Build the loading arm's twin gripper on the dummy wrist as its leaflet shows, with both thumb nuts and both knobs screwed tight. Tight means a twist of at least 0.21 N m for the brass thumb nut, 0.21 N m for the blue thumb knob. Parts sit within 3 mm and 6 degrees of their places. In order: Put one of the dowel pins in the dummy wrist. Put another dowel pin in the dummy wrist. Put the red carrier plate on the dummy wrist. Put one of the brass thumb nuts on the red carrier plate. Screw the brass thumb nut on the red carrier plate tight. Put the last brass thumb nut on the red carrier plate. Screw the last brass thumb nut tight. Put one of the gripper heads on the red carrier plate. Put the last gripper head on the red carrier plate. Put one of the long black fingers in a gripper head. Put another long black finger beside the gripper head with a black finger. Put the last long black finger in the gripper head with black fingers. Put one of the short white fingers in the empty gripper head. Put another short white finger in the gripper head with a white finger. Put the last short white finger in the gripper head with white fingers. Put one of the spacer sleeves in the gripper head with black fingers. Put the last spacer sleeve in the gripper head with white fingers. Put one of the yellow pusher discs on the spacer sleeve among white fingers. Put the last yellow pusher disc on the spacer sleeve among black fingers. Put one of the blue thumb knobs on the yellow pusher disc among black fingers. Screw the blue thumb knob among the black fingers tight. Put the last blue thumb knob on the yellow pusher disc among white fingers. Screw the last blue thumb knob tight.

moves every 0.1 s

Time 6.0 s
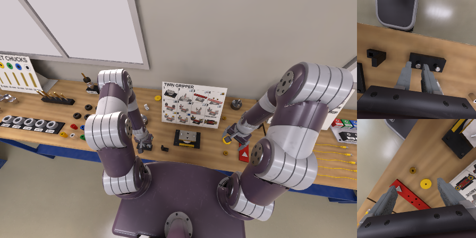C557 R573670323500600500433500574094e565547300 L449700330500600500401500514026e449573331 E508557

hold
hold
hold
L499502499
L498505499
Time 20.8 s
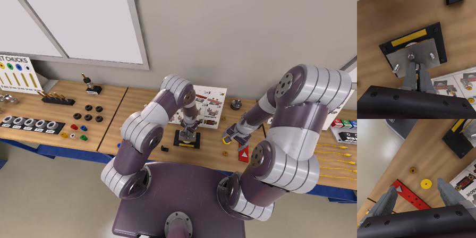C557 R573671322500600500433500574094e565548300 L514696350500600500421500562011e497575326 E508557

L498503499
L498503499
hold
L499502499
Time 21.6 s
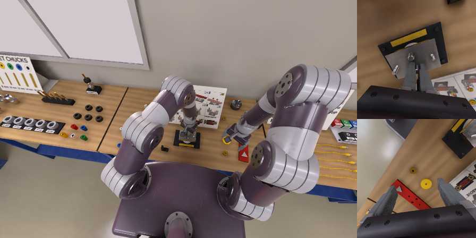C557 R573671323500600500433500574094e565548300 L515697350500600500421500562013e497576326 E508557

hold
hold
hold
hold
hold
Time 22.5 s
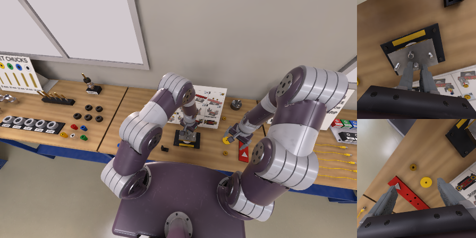C557 R578674326500600500427500569094e569552303 L514691350500600500421500561020e496571324 E508557

R545531521500481499500 L478455500500493500500
R549537524501479499500 L464456499500489500500
R549539525501479499500 L449466500499484500500
R548539524501480499500 L438477501499481501500
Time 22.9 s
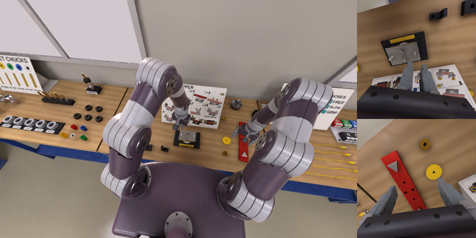C557 R598690336499600500410499544094e584569312 L500674350501600501412501548020e482556319 E508557

R540534521501483498500 L434488501499480501500
R530528515501487498480 L435496500499480501500
R519519509501492498500 L433499500500479501500
R508511503 L433499500500479501500
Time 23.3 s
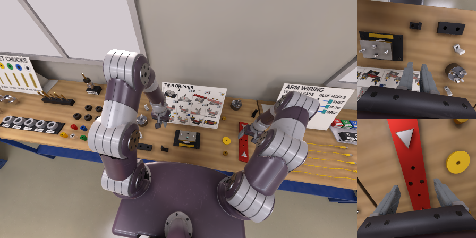C557 R612703343499600499403499526074e593584316 L472671351501600500402501520020e465551319 E508557

R502504501 L433499500500479501500
L434499500500480501500
L439499501500481502500
R499499499500500500500 L445499501499483502500
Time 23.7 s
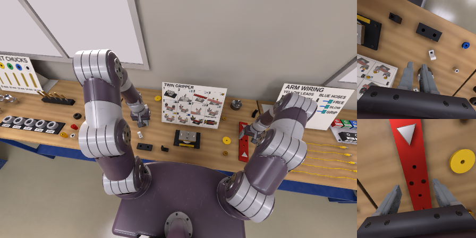C557 R613704343500600500403500525074e594585316 L446670351501600501400501491020e450551319 E508557

R500499499 L459500501499488501500
L475500499500492501500
L488500499
hold
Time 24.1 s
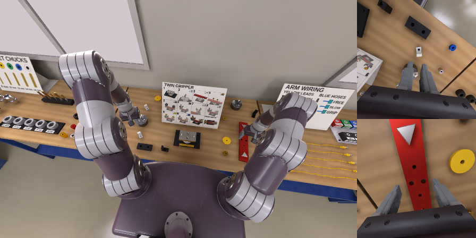C557 R613704343500600500403500525074e594585316 L434670352501600500403501477020e442552319 E508557

hold
L499499499
R499500500
R499503500
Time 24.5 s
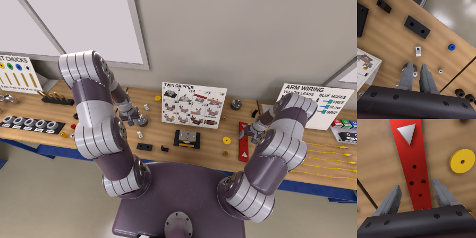C557 R613704343500600500403500525074e594585316 L433670352500600500403500478020e442552319 E508557

R499507500
R499513500
R499517500
R499514500
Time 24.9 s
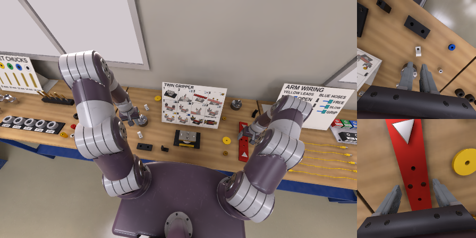C557 R613710344500600500403500525074e594590318 L433670352500600500403500478020e442552319 E508557

R499509499
R499504499
hold
hold
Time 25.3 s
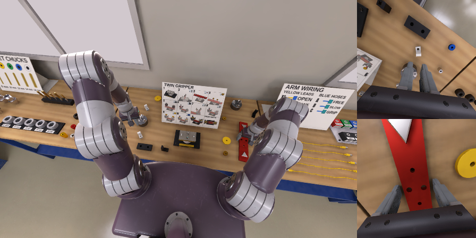C557 R613712344500600500403500525074e594593318 L433670352500600500403500478020e442552319 E508557

R500499499500500500460
R500499499500500500460
R500499499500500500460
R500499499500500500490
R500499499500500500490
R500499499500500500490
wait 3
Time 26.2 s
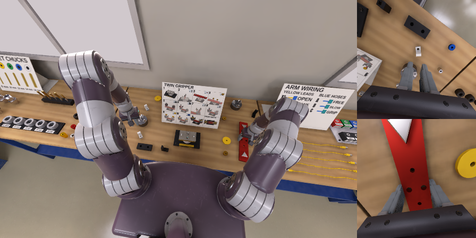C557 R613712344500600500403500525058e594593318 L433670352500600500403500478020e442552319 E508557

hold
R499493499
R496486498501498500500
R485473493501493500500
R471460486500487500500
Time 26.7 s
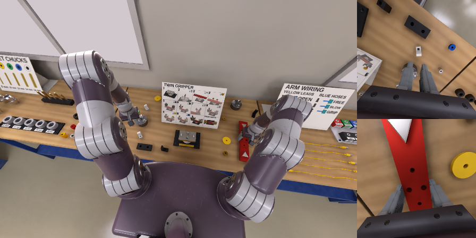C557 R610707342500600501402500521058e592587316 L433670352500600500403500478020e442552318 E508557

R455452481499479500500
R442452478499473500500 L498500498
R437461480499471500500
R436470484499470501500
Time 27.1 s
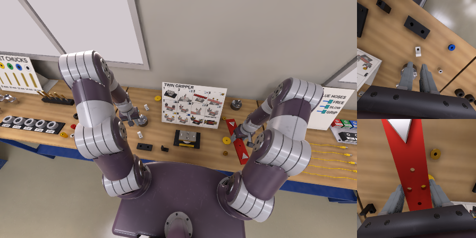C557 R588689335501600501401501484058e577566313 L433670352500600500403500477020e442552319 E508557

R436481490499469501500
R436490495499469501500
R436495501499469501500
R437497505499469501500
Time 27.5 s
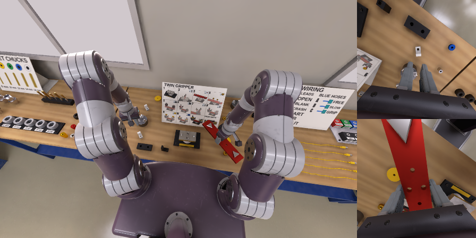C557 R560684333501600500419501441058e558560313 L433670352500600500403500477020e442552319 E508557

R438498510500469501500
R437498516500469501500
R438499522500469501500
R440499527500470501500
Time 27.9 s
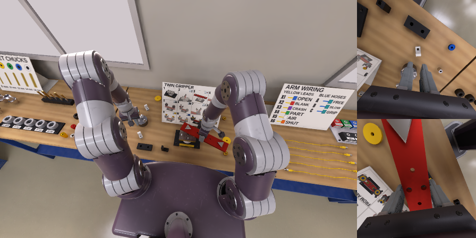C557 R534684339501600499455500411058e539562315 L433670352500600500403500478020e443552319 E508557

R448502527501474501500
R458505524501480501500
R474508516501487501500
R488508508501494501500
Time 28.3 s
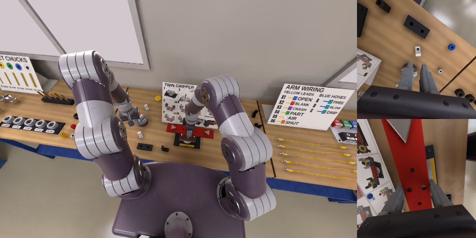C557 R517687349501600499484500401058e528569317 L434671352500600500403500478020e443552318 E508557

R496504502501498501500
hold
hold
hold
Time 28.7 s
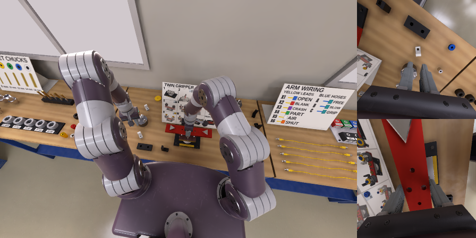C557 R515689350500600500486500401058e527570318 L433671352500600500403500478020e443552319 E508557

R500497498
R500498496
R500498494
R500497493
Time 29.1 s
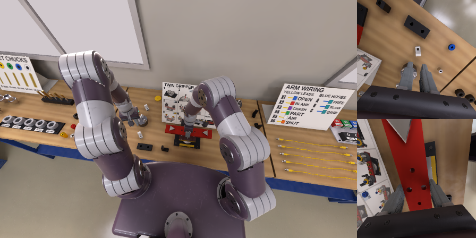C557 R515689348500600500486500401058e527570318 L433671352500600500403500478020e443552319 E508557

R499497493500499500500
R499498493
R500498493
R500499495
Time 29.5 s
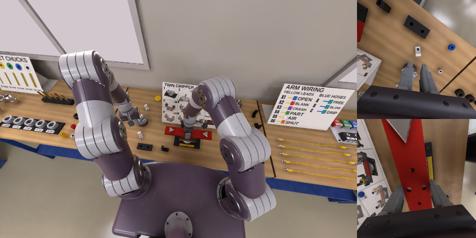C557 R514689346500600500487500401058e526569317 L433671352500600500403500478020e443552319 E508557

R500500497
R500501499
R500501499
R501501499
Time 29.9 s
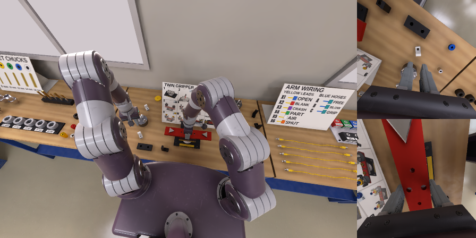C557 R514691345500600500487500401058e526570317 L433671352500600500403500478020e443552319 E508557

R501501498
R501502499
R501503499
R501498499
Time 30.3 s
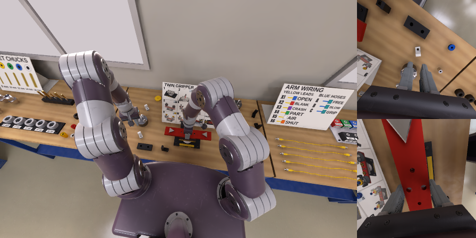C557 R514691346500600500487500401058e525571318 L433671352500600500403500478020e443552319 E508557

hold
hold
hold
hold
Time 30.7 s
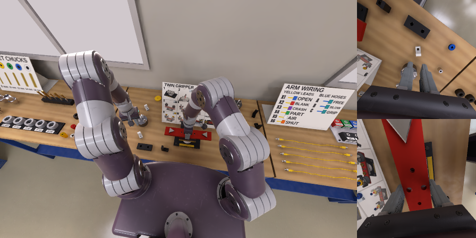C557 R514691346500600500487500401058e525570317 L433671352500600500403500478020e443552319 E508557

hold
R500495499
R500493499
R501492499
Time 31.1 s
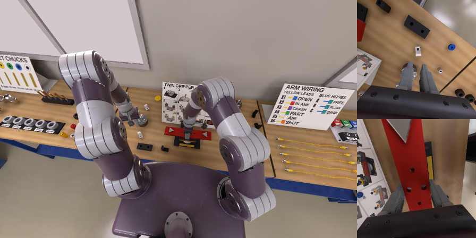C557 R514690346500600500487500401058e526570317 L433671352500600500403500478020e443552319 E508557

R501493500
R502495504
R502496508
R502497508
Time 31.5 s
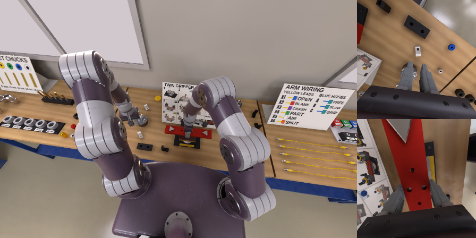C557 R514688348500600500487500401058e526569317 L433671352500600500403500478020e443552319 E508557

R502498507
hold
hold
hold
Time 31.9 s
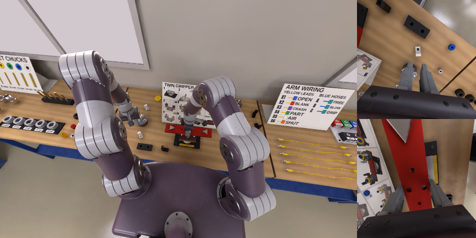C557 R515689350500600500487500401058e527570318 L433671352500600500403500478020e443552319 E508557

hold
hold
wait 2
R501497497
R501497495
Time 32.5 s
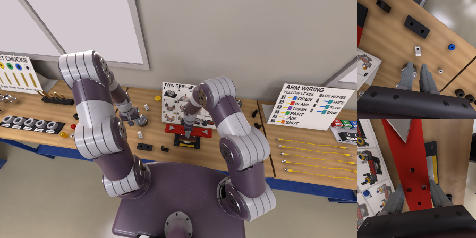C557 R515689349500600500487500401058e527570318 L433671352500600500403500478020e443552319 E508557

R500498493
R500498493
R500498493
R500498494
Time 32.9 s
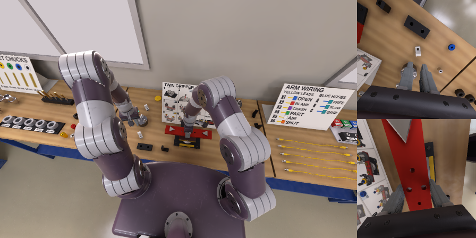C557 R514689347500600500487500401058e526569317 L433671352500600500403500478020e443552319 E508557

R500498494
R500499495
R500501497
R501502499
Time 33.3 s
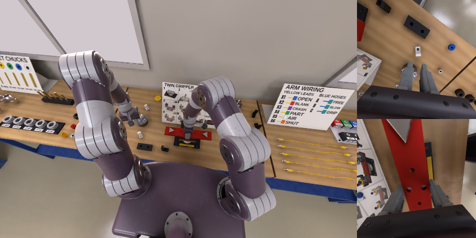C557 R514690346500600500487500401058e526570317 L433671352500600500403500478020e443552319 E508557

R501501499
R501500499500501500500
R501501498
R501501498
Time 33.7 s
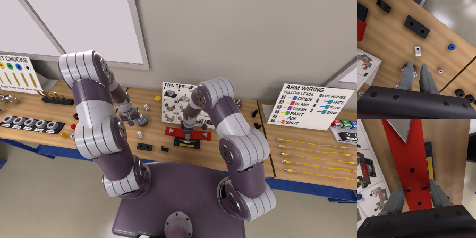C557 R514691345500600500486500401058e526571318 L433671352500600500403500478020e443552319 E508557

R501502499
R501501499
R500501499
R500502499
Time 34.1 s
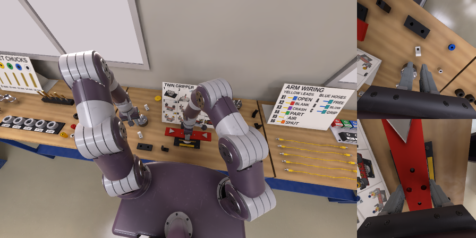C557 R514693346500600500486500401058e525572318 L433671352500600500403500478020e443552319 E508557

R501503499
R501503498
R501503498
R500503499
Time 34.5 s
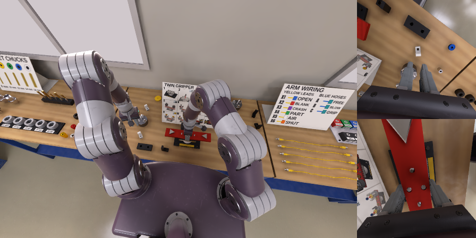C557 R514696345500600500486500401058e525574319 L433671352500600500403500478020e443552319 E508557

R501503499
R501502499
R500501499
R500500499
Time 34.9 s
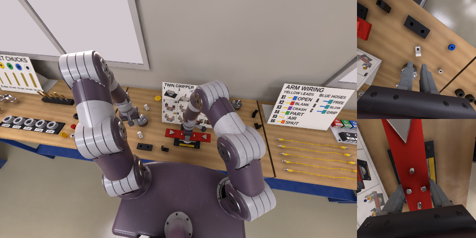C557 R514697346500600500486500401058e525576320 L433671352500600500403500478020e443552319 E508557

R500500499
R500501499
hold
R500498499
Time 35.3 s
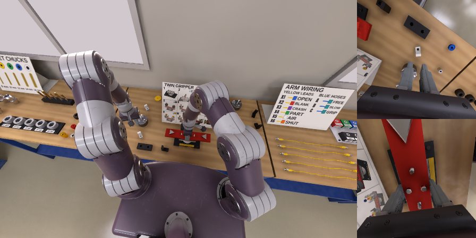C557 R514697346500600500486500401058e524576320 L433671352500600500403500478020e443552319 E508557

hold
hold
hold
hold
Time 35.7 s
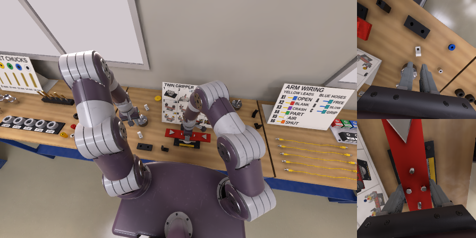C557 R514697346500600500486500401058e524576320 L433670352500600500403500478020e443552319 E508557

hold
R500497499500500500515
R500498499500500500508
hold
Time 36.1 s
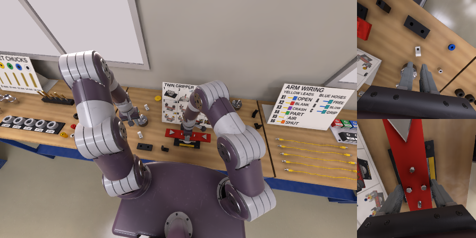C557 R514697346501600500486500401066e525576320 L433671352500600500403500478020e443552319 E508557

hold
R502499499
hold
hold
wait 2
